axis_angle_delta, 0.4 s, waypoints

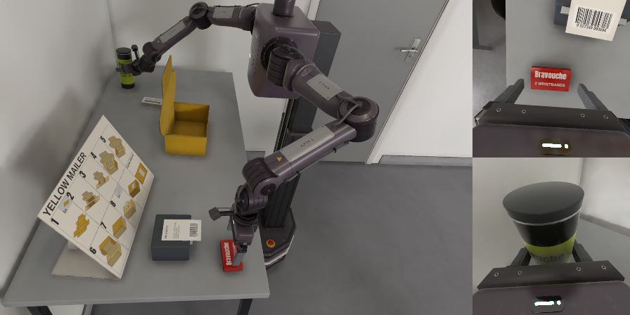R 721 -468 106, 65 -65 -41, -71 -71 0, 71. L 219 590 70, 12 1 -99, 6 -100 0, 110. Base. Camera 341 1112 855, -13 -75 -64, -99 8 11

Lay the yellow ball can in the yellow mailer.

right position: -0.6 0.2 2.7; rotation: 0.81 0.58 0.14 3.5; gripper: 6.1
left position: 0.0 0.0 0.0; gripper: 11.0
base: 0.0 0.0 0.0
